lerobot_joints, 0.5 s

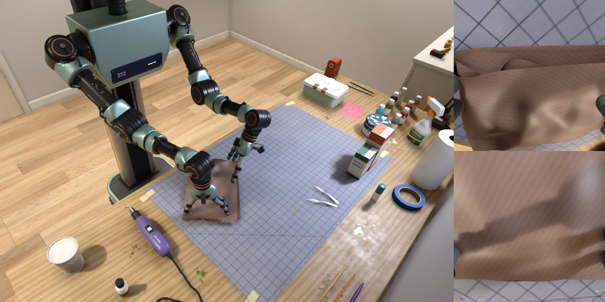R joints 47 -12 49 -6 -92 -39, 652 -112 22, 7 4 -100, 68 73 8, 126, tips 0 -75 146, 12 74 147, -12 74 146. L joints 41 -8 63 17 -109 145, 588 84 55, -12 -37 -92, 72 -67 18, 124, tips 0 71 145, 12 -70 147, -12 -70 147. Torso joints 655. Camera 1114 -515 916, -49 52 -70, 70 71 4
{"right_j1.pos": 47.2, "right_j2.pos": -12.0, "right_j3.pos": 48.8, "right_j4.pos": -6.3, "right_j5.pos": -92.1, "right_j6.pos": -39.0, "right_grip.pos": 100, "right_thumb_x.pos": 0.0, "right_thumb_y.pos": -75.0, "right_thumb_z.pos": 145.9, "right_index_x.pos": 11.5, "right_index_y.pos": 74.0, "right_index_z.pos": 146.6, "right_middle_x.pos": -11.5, "right_middle_y.pos": 73.9, "right_middle_z.pos": 146.2, "left_j1.pos": 41.2, "left_j2.pos": -8.0, "left_j3.pos": 63.2, "left_j4.pos": 17.1, "left_j5.pos": -108.8, "left_j6.pos": 145.5, "left_grip.pos": 98, "left_thumb_x.pos": 0.0, "left_thumb_y.pos": 71.2, "left_thumb_z.pos": 145.5, "left_index_x.pos": 11.5, "left_index_y.pos": -70.1, "left_index_z.pos": 146.5, "left_middle_x.pos": -11.5, "left_middle_y.pos": -69.8, "left_middle_z.pos": 146.9, "t1.pos": 655.3}

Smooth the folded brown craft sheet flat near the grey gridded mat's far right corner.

{"right_j1.pos": 46.5, "right_j2.pos": -11.8, "right_j3.pos": 49.3, "right_j4.pos": -5.7, "right_j5.pos": -91.6, "right_j6.pos": -39.2, "right_grip.pos": 100, "right_thumb_x.pos": 0.0, "right_thumb_y.pos": -73.4, "right_thumb_z.pos": 146.4, "right_index_x.pos": 11.5, "right_index_y.pos": 73.6, "right_index_z.pos": 146.2, "right_middle_x.pos": -11.5, "right_middle_y.pos": 74.0, "right_middle_z.pos": 146.2, "left_j1.pos": 40.6, "left_j2.pos": -7.8, "left_j3.pos": 62.9, "left_j4.pos": 17.1, "left_j5.pos": -108.1, "left_j6.pos": 145.1, "left_grip.pos": 98, "left_thumb_x.pos": 0.0, "left_thumb_y.pos": 71.1, "left_thumb_z.pos": 145.5, "left_index_x.pos": 11.5, "left_index_y.pos": -70.0, "left_index_z.pos": 146.6, "left_middle_x.pos": -11.5, "left_middle_y.pos": -69.8, "left_middle_z.pos": 146.9, "t1.pos": 655.1}
